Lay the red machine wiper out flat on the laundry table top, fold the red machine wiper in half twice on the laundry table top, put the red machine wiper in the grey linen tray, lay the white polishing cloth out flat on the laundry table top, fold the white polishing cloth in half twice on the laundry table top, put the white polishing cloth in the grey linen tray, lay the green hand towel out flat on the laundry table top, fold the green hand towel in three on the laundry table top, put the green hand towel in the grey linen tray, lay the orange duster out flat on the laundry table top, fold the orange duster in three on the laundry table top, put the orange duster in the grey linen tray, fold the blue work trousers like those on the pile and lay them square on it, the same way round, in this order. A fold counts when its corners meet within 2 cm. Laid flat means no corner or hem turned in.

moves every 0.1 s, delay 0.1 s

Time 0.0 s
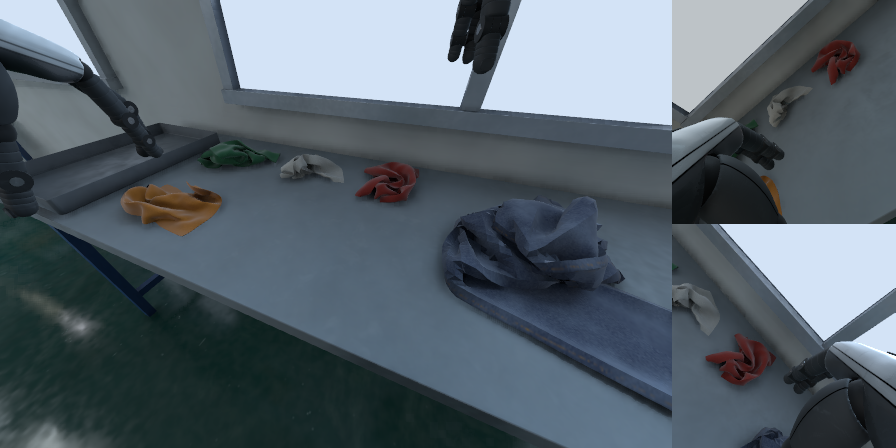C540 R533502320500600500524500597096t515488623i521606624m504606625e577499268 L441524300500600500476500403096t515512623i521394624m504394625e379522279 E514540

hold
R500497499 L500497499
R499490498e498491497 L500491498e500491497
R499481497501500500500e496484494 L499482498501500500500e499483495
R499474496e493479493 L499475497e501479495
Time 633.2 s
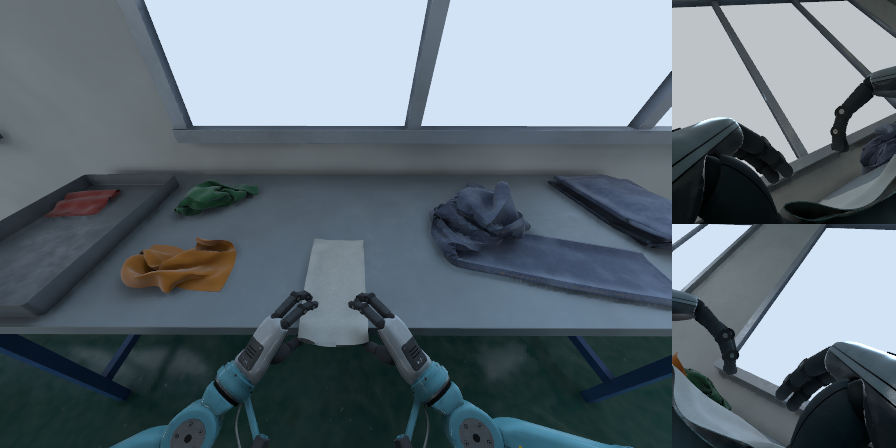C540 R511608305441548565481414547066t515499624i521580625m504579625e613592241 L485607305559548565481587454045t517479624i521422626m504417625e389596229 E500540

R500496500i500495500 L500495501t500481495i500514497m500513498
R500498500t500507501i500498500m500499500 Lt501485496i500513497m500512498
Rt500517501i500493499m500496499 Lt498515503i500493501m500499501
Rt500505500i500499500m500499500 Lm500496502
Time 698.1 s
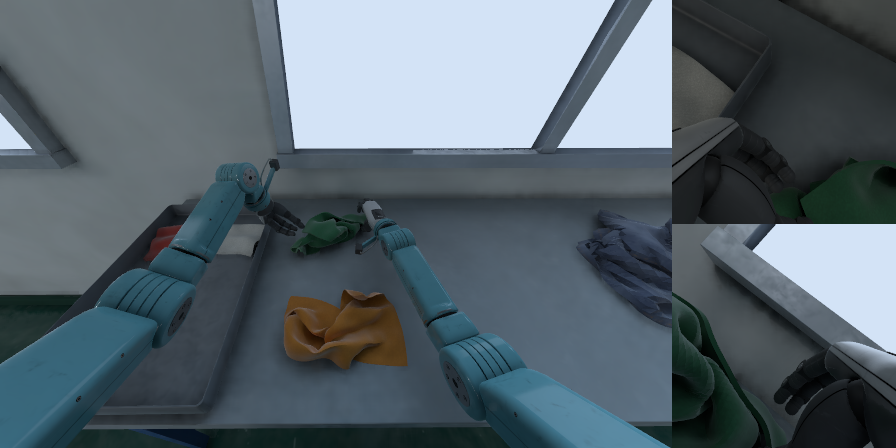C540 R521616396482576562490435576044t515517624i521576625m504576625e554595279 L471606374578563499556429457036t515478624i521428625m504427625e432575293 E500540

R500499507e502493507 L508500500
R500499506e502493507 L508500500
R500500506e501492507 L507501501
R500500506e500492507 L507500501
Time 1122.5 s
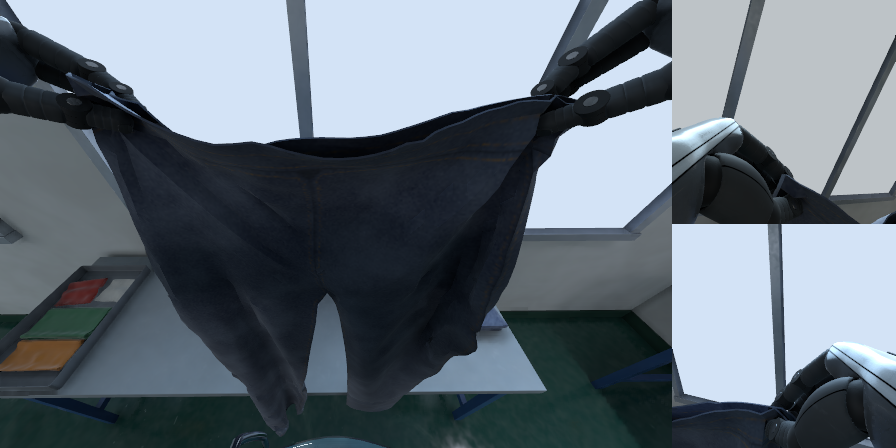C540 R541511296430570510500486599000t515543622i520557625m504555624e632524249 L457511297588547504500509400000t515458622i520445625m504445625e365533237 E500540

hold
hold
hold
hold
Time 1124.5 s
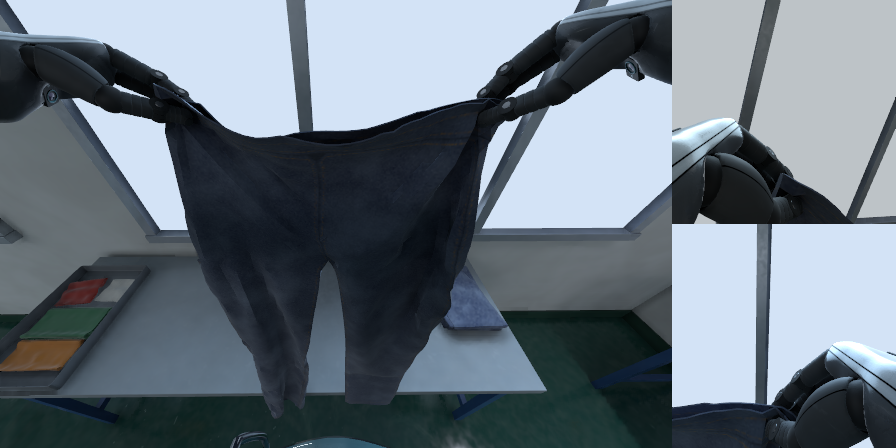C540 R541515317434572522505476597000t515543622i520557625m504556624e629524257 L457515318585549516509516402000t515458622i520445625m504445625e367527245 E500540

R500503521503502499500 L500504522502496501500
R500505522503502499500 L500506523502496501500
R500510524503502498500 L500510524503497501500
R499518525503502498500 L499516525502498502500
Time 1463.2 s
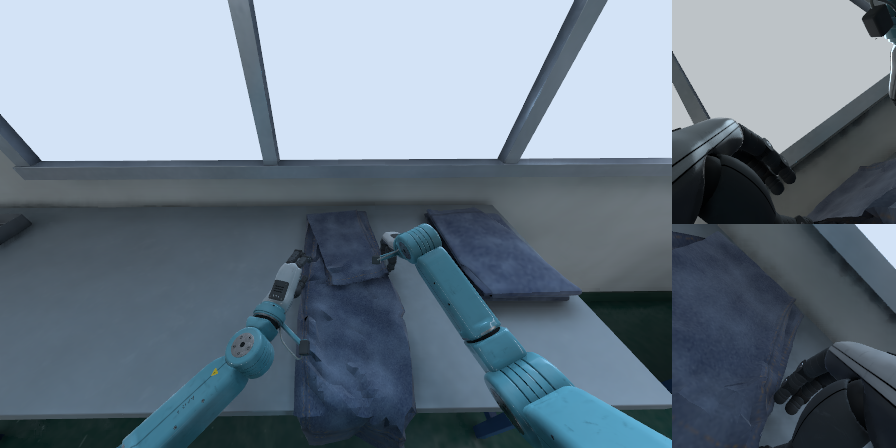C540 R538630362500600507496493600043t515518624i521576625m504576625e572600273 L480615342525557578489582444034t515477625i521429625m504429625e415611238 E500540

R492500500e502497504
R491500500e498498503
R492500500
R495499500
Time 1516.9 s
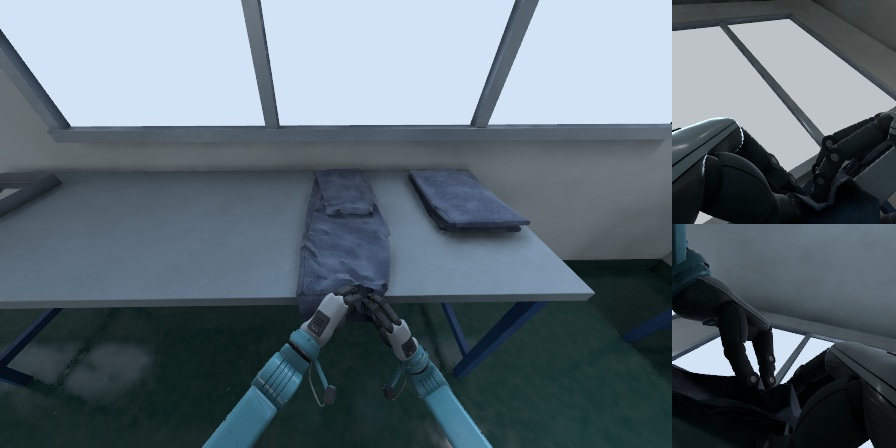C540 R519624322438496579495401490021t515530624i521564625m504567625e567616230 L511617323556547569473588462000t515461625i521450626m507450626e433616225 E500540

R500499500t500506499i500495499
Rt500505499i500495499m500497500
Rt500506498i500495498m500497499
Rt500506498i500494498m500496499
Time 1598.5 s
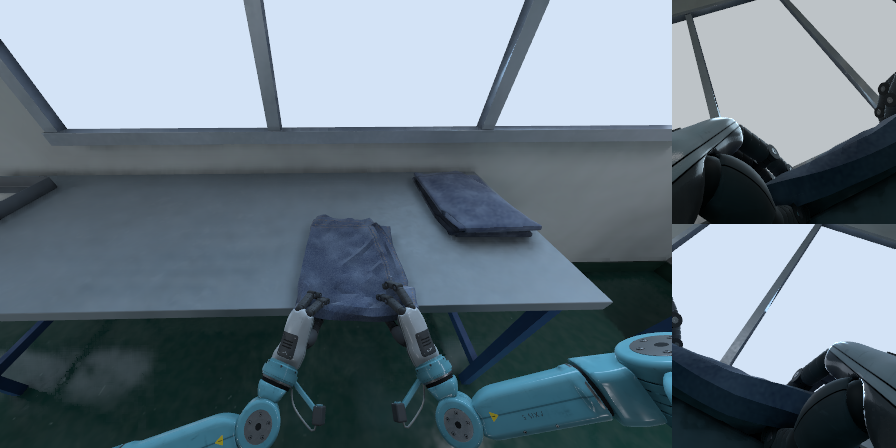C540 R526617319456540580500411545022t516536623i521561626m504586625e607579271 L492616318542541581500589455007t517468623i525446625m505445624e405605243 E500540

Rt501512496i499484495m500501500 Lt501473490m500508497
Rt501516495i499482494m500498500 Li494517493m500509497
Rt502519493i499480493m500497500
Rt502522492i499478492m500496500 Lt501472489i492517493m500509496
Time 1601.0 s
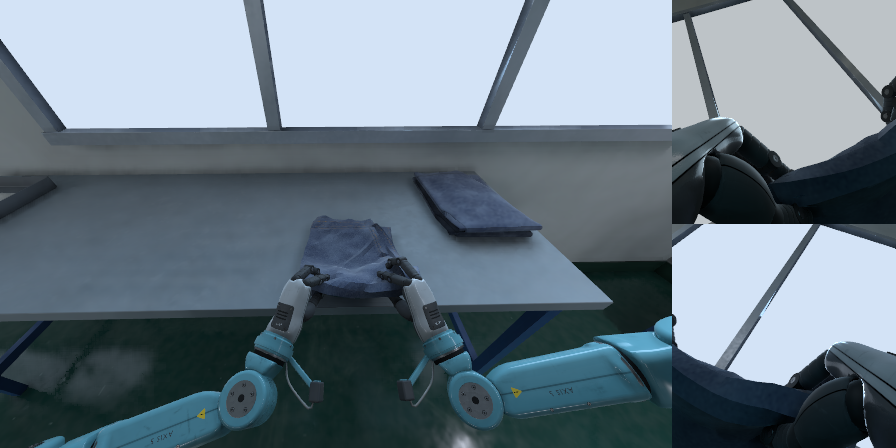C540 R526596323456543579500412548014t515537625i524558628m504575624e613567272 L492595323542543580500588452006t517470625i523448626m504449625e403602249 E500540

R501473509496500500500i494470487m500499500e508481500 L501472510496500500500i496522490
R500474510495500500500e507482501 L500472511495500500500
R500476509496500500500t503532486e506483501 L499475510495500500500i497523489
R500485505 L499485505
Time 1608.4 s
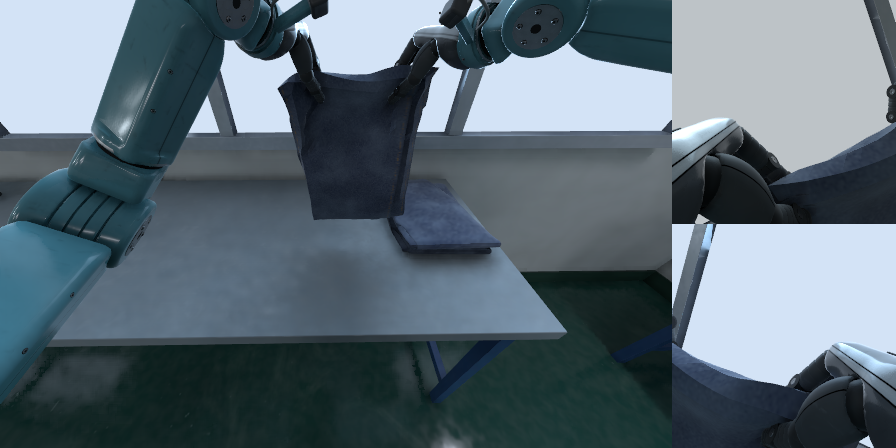C540 R526519368452580536496457590013t514537626i523558628m504572624e602505278 L492517367537583541505543410006t516470626i521449626m503450625e429540301 E500540

B526435502
B526435501
B525437501
B524439501
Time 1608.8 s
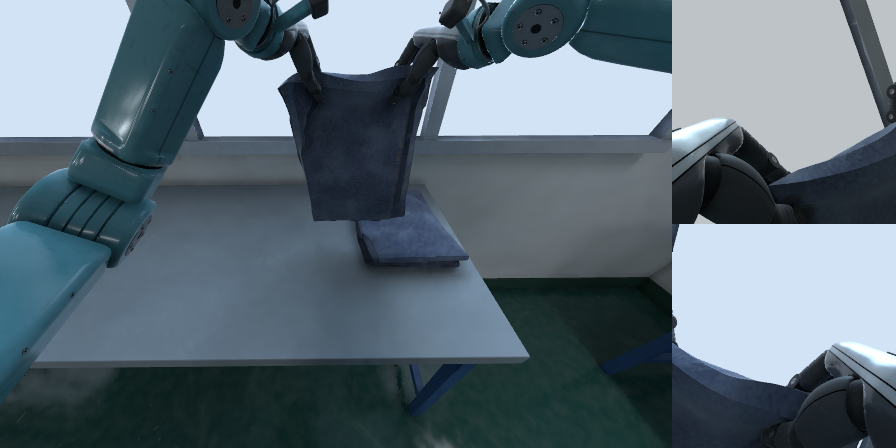C540 R526519368452580536496457590013t514537626i523558628m504572624e598505277 L492517367537583541505543410006t516470626i521449626m503450625e426540299 E500540

B523442502
B522446502
B520451501
B517456501
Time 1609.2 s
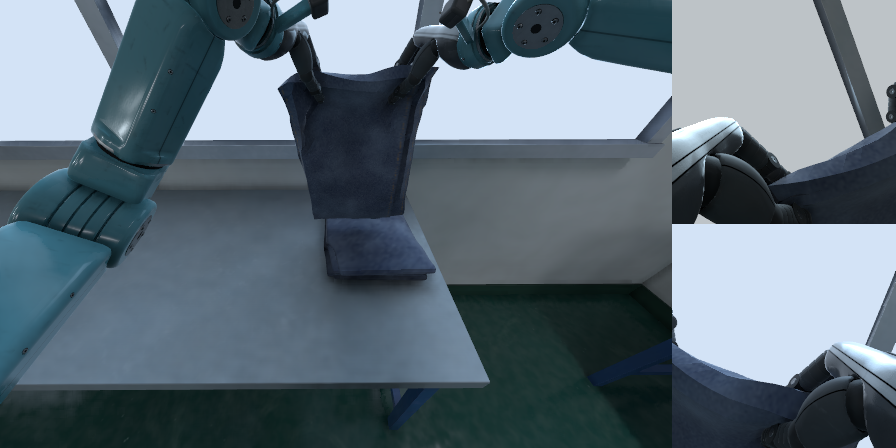C540 R526519368452580536496457590013t514537626i523558628m504572624e601505278 L492517367537583541505543410006t516470626i521449626m503450625e429540300 E500540

B515462501
B512469501
B510476500
B507483500
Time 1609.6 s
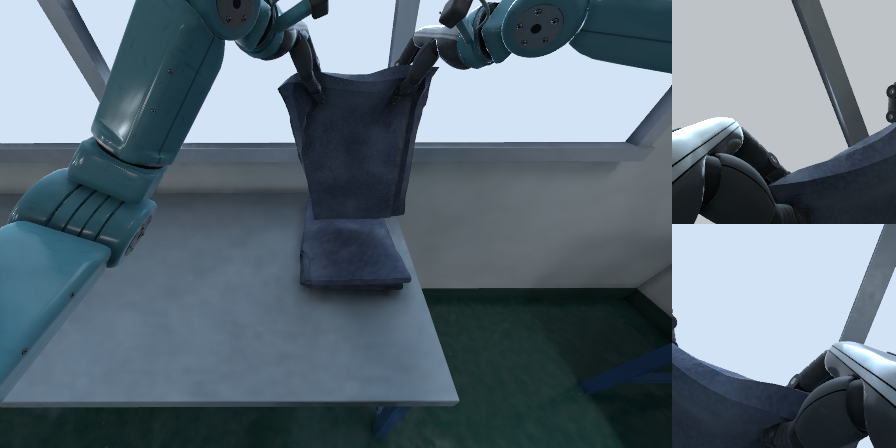C540 R526519368452580536496457590013t514537626i523558628m504572624e600505277 L492517367537583541505543410006t516470626i521449626m503450625e428540300 E500540

B504491500
hold
hold
hold
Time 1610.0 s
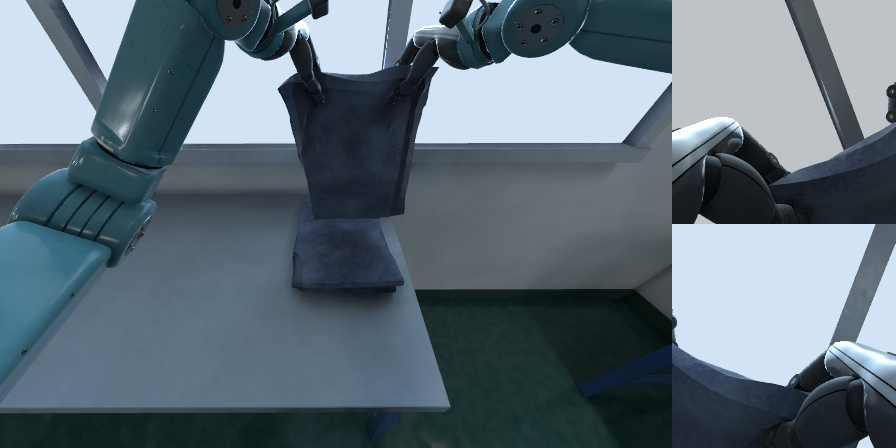C540 R526519368452580536496457590013t514537626i523558628m504572624e602505278 L492517367537583541505543410006t516470626i521449626m503450625e429540301 E500540

hold
hold
hold
hold
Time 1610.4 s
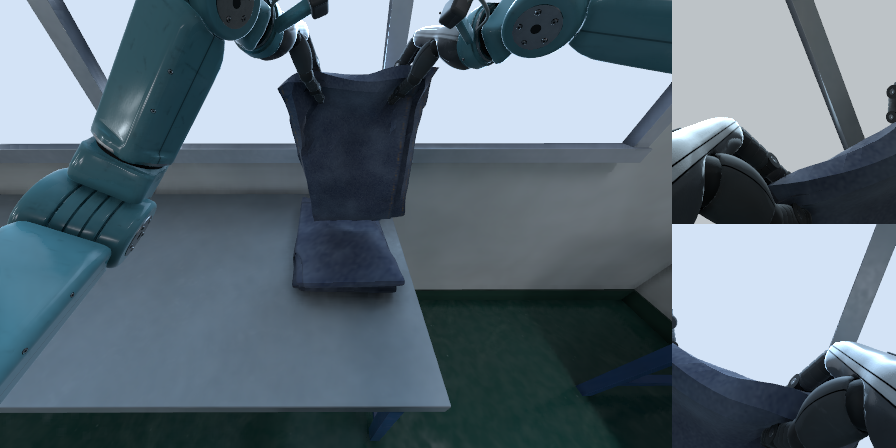C540 R526519368452580536496457590013t514537626i523558628m504572624e602505278 L492517367537583541505543410006t516470626i521449626m503450625e429540301 E500540

R500500499
hold
hold
L500499499
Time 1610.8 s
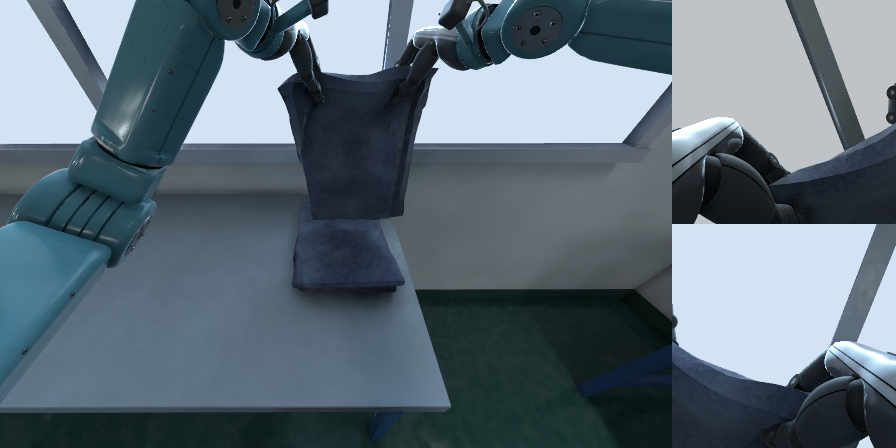C540 R526519368452580536496457590013t514537626i523558628m504572624e602505278 L492517367537583541505543410006t516470626i521449626m503450625e429540301 E500540

hold
hold
hold
hold
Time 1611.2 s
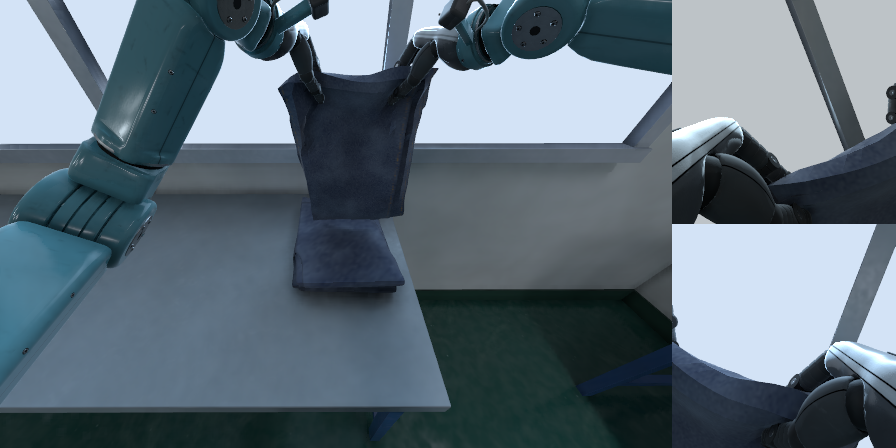C540 R526519368452580536496457590013t514537626i523558628m504572624e602505278 L492517367537583541505543410006t516470626i521449626m503450625e429540301 E500540

hold
hold
hold
hold
hold
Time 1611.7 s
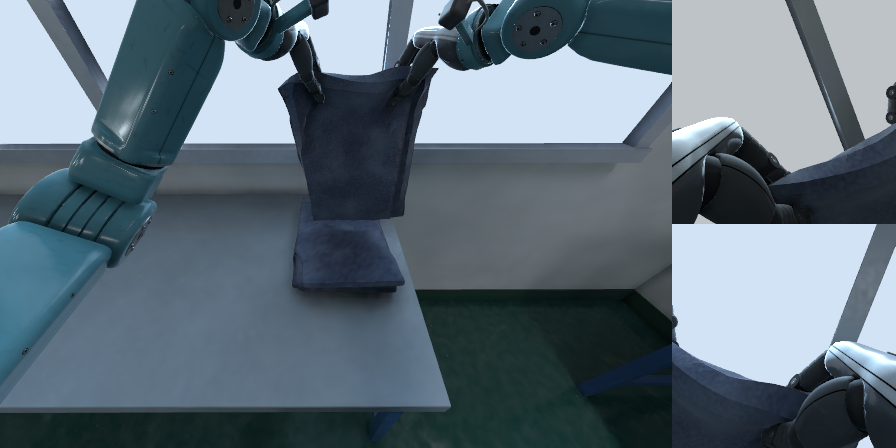C540 R526519368452580536496457590013t514537626i523558628m504572624e602505278 L492517367537583541505543410006t516470626i521449626m503450625e429540301 E500540

hold
hold
hold
hold
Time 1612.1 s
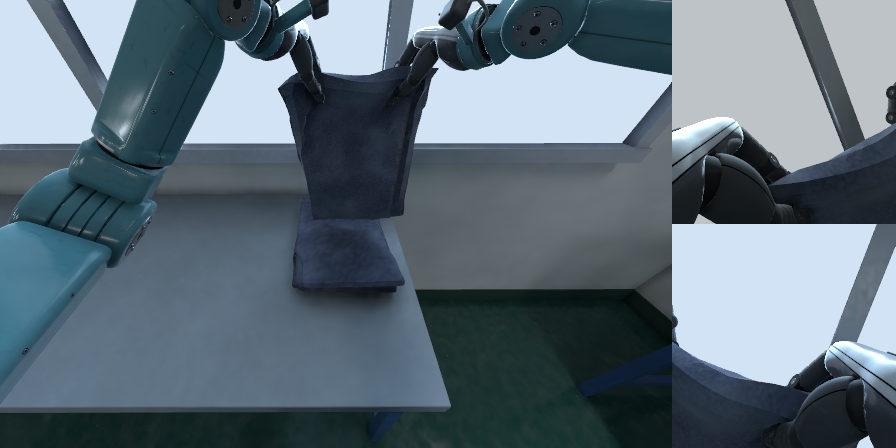C540 R526519368452580536496457590013t514537626i523558628m504572624e602505278 L492517367537583541505543410006t516470626i521449626m503450625e429540301 E500540

hold
hold
hold
R498499507502499500500 L497499508502499500500
R496499515504499500500 L495498516504499501500
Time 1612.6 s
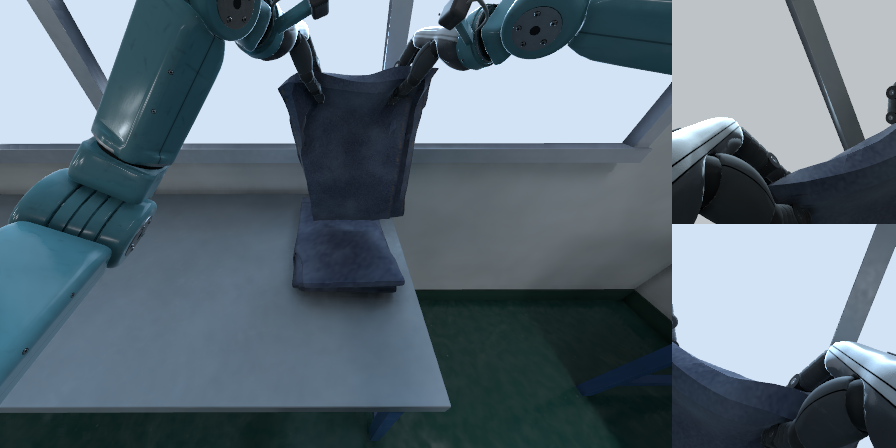C540 R526519369452580536496456590013t514537626i523558628m504572624e601505279 L491517368537583542505544410006t516470626i521449626m503450625e429540301 E500540

R495500520505498501500 L495499520505499501500
R495499520505498501500 L496498519505499501500
R496498519505498501500 L496497518505498501500
R496498519506498500500 L496496518505498501500
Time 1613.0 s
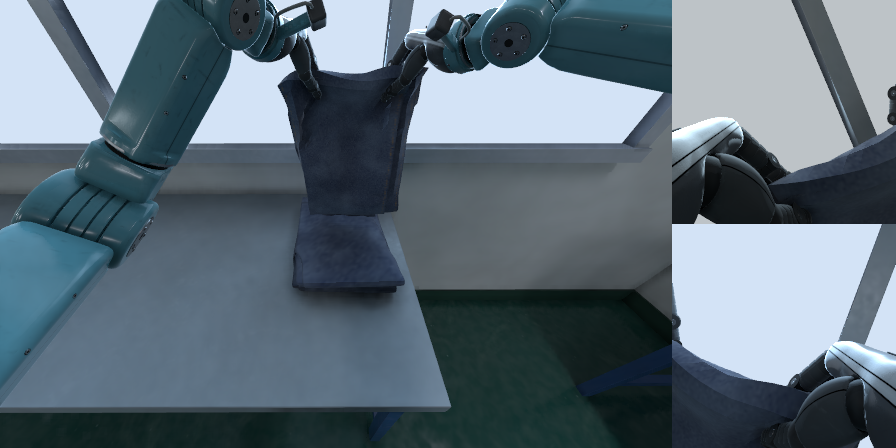C540 R524519376450577540494451587013t514537626i523558628m504572624e598508282 L490517376535581548506549413006t516470626i521449626m503450625e430540301 E500540

R496499520506499500500 L496497518505499500500
R495500520505499501500e487504510 L495498518505499500500
R495500519505498501500 L495498518505499501500
R496500518506498501500 L495498518506499501500
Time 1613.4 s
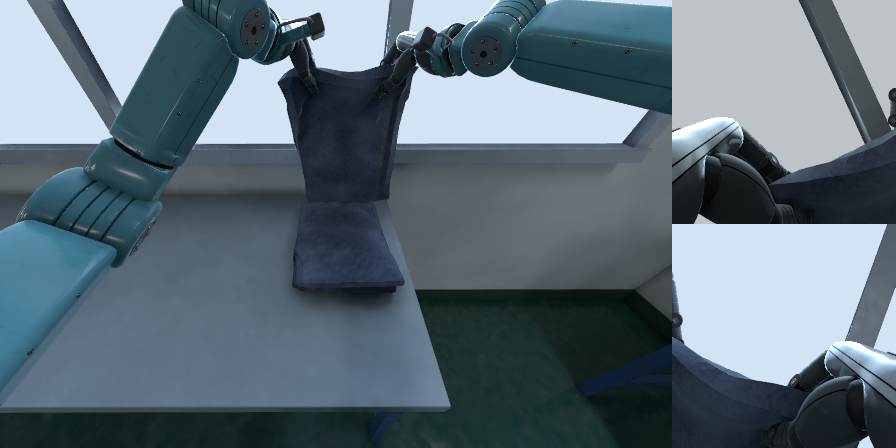C540 R521520387448573544493445583013t514537626i523558628m504572624e592511288 L488517385533577554507555417006t516470626i521448626m503450625e431540301 E500540

R497500517506499500500 L495499517506499500500
R497498515505500500500 L495500515505499500500
R496498513505500500500 L496499513505499500500
R497499512506500500500 L496499512505500500500
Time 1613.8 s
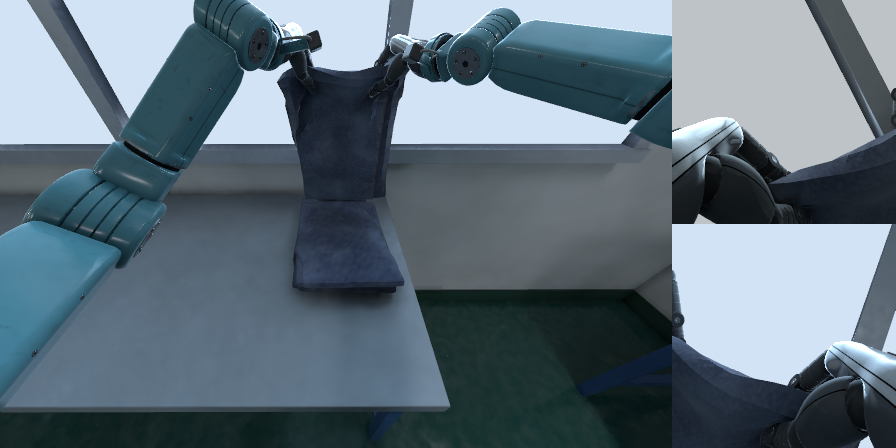C540 R520520394448570549492439579013t514537626i523558628m504572624e587514292 L486517392532573560508561421006t516470626i521448626m503450626e432541301 E500540

R497500513506500500500 L496500513505500500500
R497499514505500500500 L496500514505500500500
R497499514505499501500 L496500513506500500500
R497500513505499501500 L496500512506500500500
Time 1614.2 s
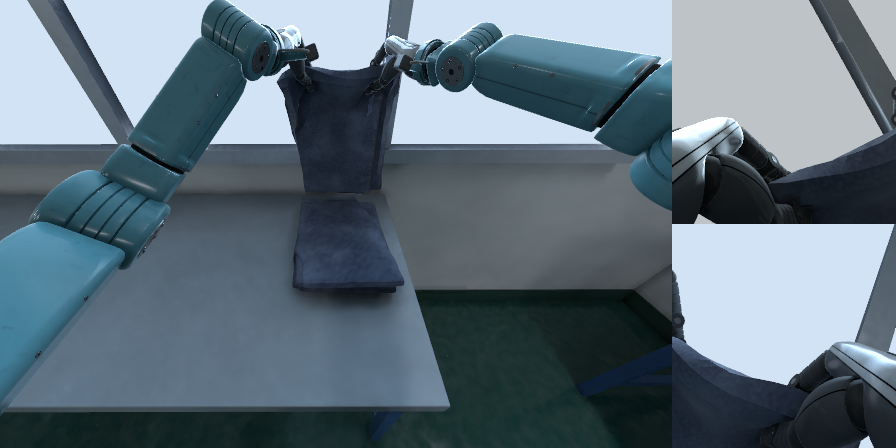C540 R518520400447566553492434574013t514537626i523558628m504572624e582518295 L484517398533569565507567426006t516470626i521448626m503450626e433541301 E500540

R497502511504500500500 L497501510
R498502508503500500500 L498503509502500500500
R499503506503500500500 L498503507502500500500
R499504507503500500500 L498503506503500500500
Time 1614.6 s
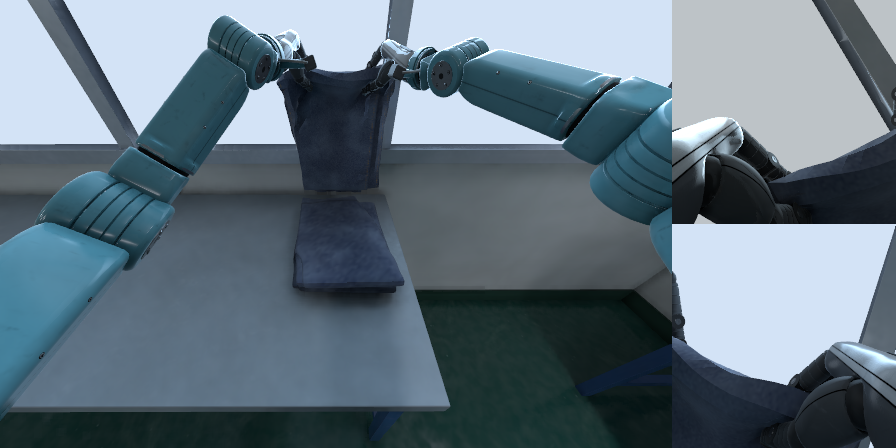C540 R517521404447564556493431572013t514537626i523558628m504572624e578521297 L483518402533567567507569428006t516470626i521448626m503450626e434542301 E500540

R498504507 L498504506
R498503506502500500500 L498504506502500500500
R500501503
L500500501
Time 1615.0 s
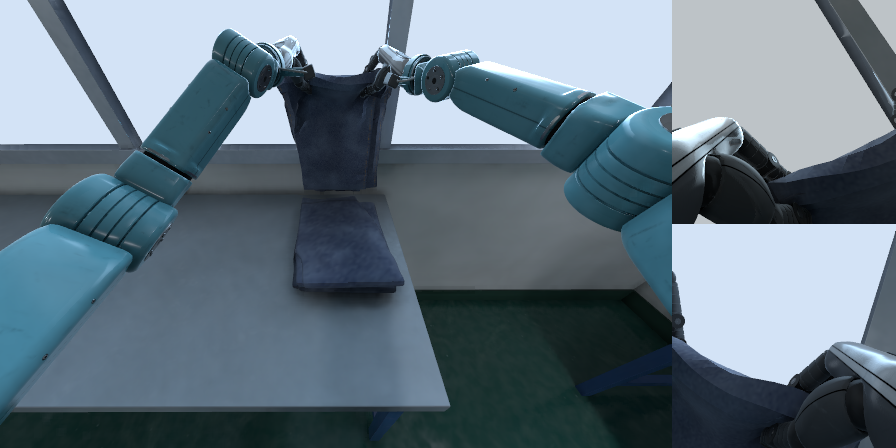C540 R517523407447563558493429570013t514537626i523558628m504572624e575524298 L482520405533565569507571430006t516470626i521448626m503450626e435542301 E500540

hold
R500499499
hold
hold
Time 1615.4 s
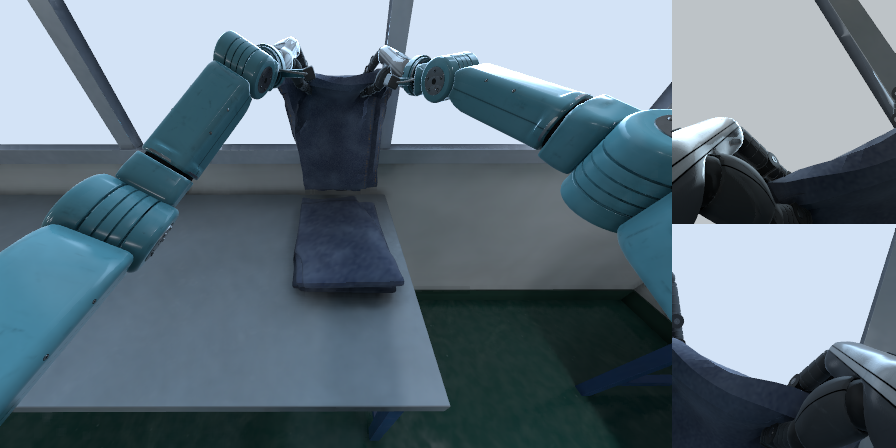C540 R517524407447562558493429570013t514537626i523558628m504572624e574524298 L482520405532565569507571430006t516470626i521448626m503450626e435542301 E500540

hold
hold
hold
hold
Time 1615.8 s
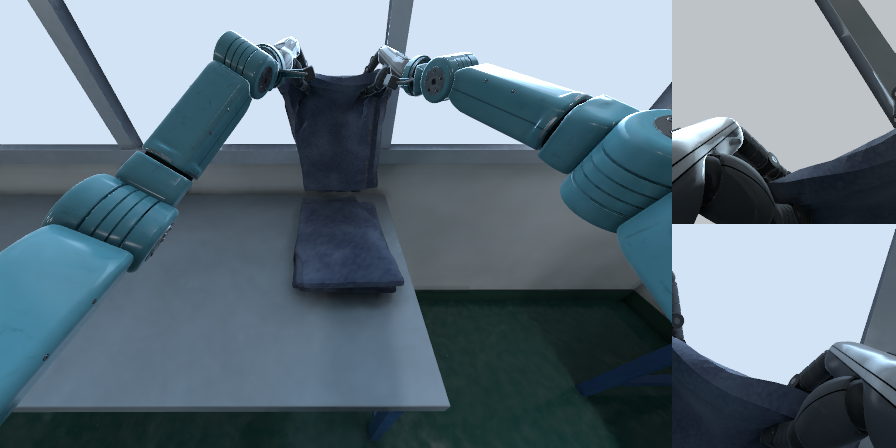C540 R517523407447562558493429570013t514537626i523558628m504572624e574524298 L482520405532565569507571430006t516470626i521448626m503450626e435542301 E500540

hold
hold
hold
hold
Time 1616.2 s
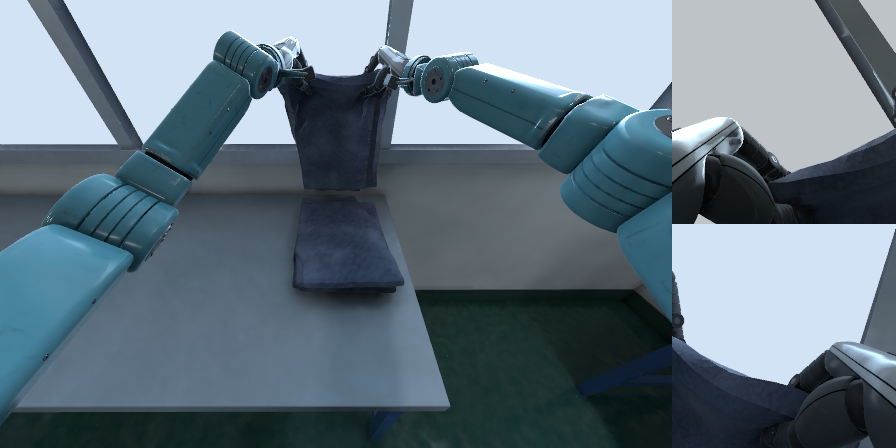C540 R517523407447562558493429570013t514537626i523558628m504572624e574524298 L482520405532565569507571430006t516470626i521448626m503450626e435542301 E500540

hold
hold
hold
hold
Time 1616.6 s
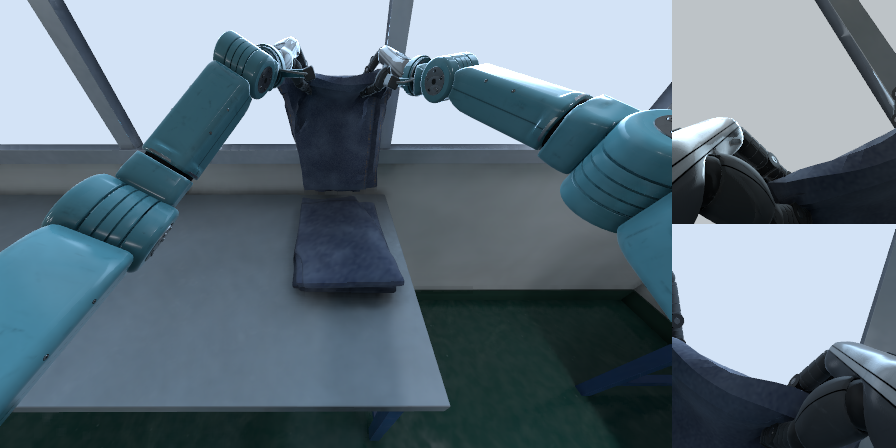C540 R517523407447562558493429570013t514537626i523558628m504572624e574524298 L482520405532565569507571430006t516470626i521448626m503450626e435542301 E500540

hold
hold
hold
hold
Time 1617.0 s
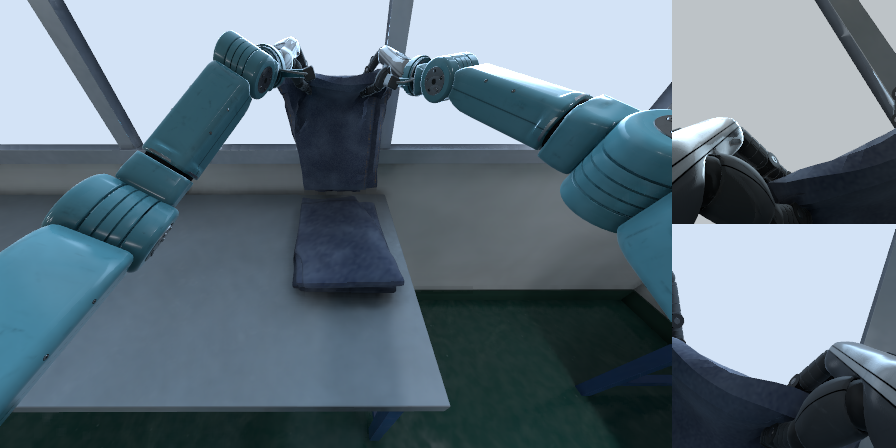C540 R517523407447562558493429570013t514537626i523558628m504572624e574524298 L482520405532565569507571430006t516470626i521448626m503450626e435542301 E500540

hold
hold
hold
hold
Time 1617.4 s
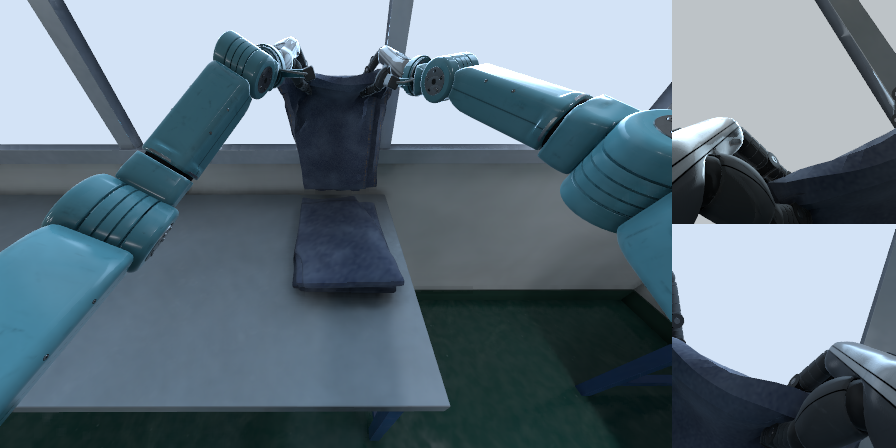C540 R517523407447562558493429570013t514537626i523558628m504572624e574524298 L482520405532565569507571430006t516470626i521448626m503450626e435542301 E500540

hold
hold
hold
hold
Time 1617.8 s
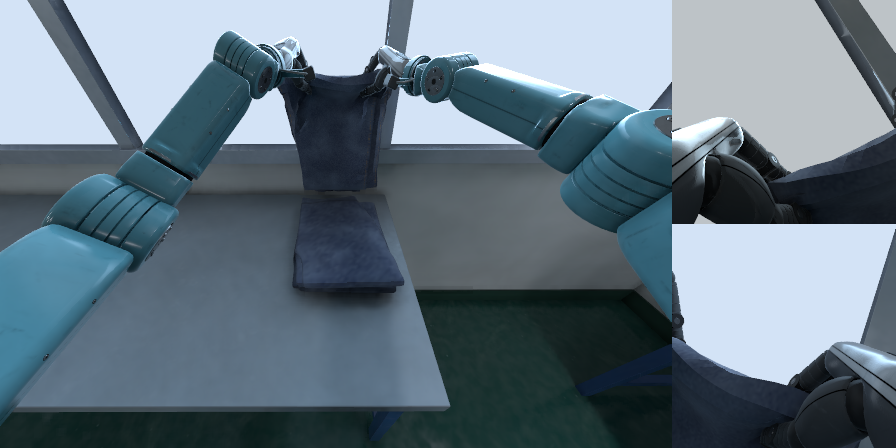C540 R517523407447562558493429570013t514537626i523558628m504572624e574524298 L482520405532565569507571430006t516470626i521448626m503450626e435542301 E500540

hold
R499506498 L499506499
R498513498 L498514498
R497517498 L497518498
R498516498 L497516498
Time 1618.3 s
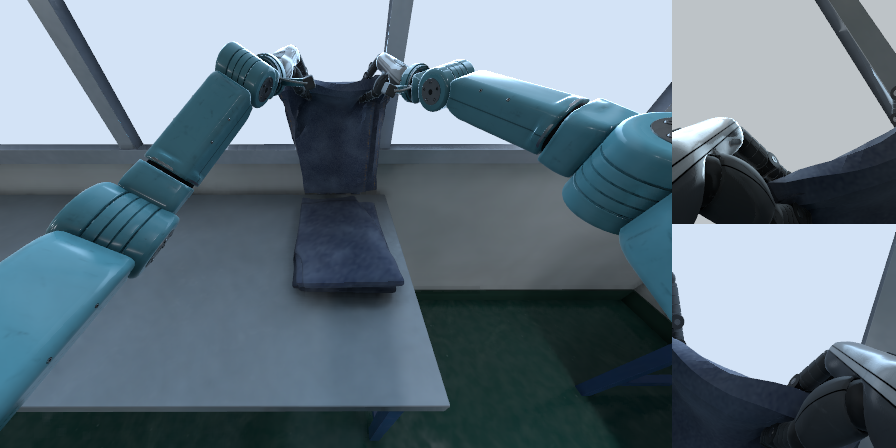C540 R516528407447562558493429570013t514537626i523558628m504572624e575525298 L482525405532565569507571430006t516470625i521448626m503450626e433547301 E500540

R498514496500499500500 L498512497
R499512496 L500510496500500500500e494508500
R499510495e507506500 L500509496e494506500
R500509496500500500500e507507500 L500510497499500500500e495507499
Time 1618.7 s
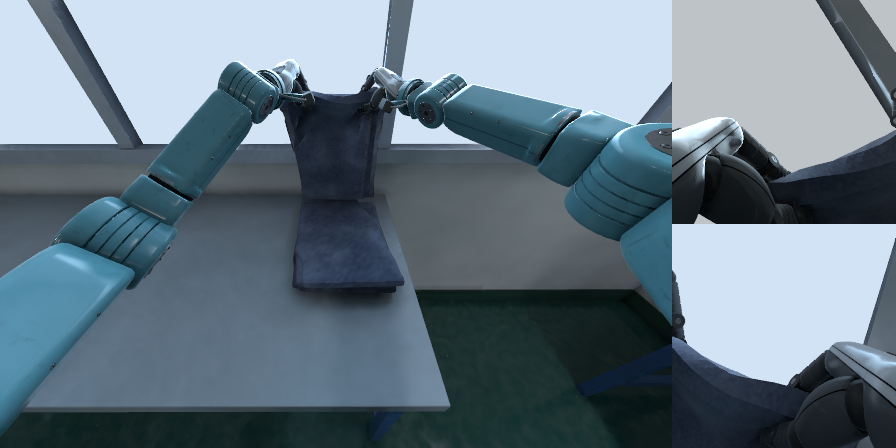C540 R515534406447563557493429570013t514537626i523558628m504572624e577528298 L482530404532565569507571430006t516470625i521448626m503450626e431550300 E500540

R500508496499500500500 L499509496
R500510495 L500509495499500500500
R500508489499500500500 L500508489499500500500
R502508483498500500500 L501507482498500500500
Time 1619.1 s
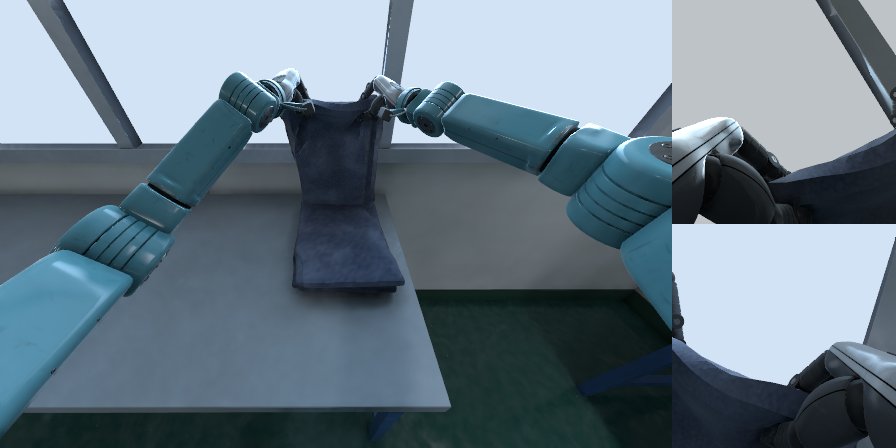C540 R515537404447563556493430572013t514537626i523558628m504572624e579530298 L481534402532566568507570429006t516470625i521448626m503450626e430552300 E500540

R503506480 L501506479498500500500
R502506480498499499500 L501506479498500500500
R501506480498499499500 L501507479497500500500
R501507479498499500500 L502507479
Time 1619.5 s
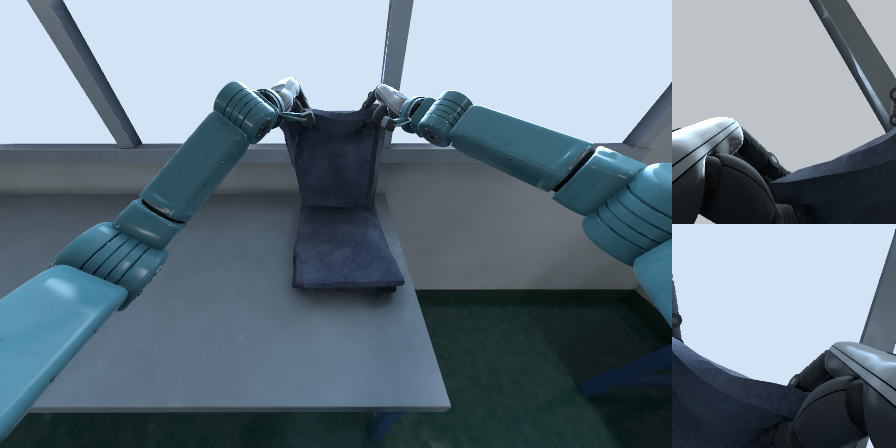C540 R516540395448566554493433574013t514537626i523558628m504572624e589537296 L482537392532568565508567426006t516470625i521448626m503450626e425559297 E500540

R502509478 L502510478
R503512477 L502512477499500500500
R502512476 L502513476
R502511475 L503512475e490513493
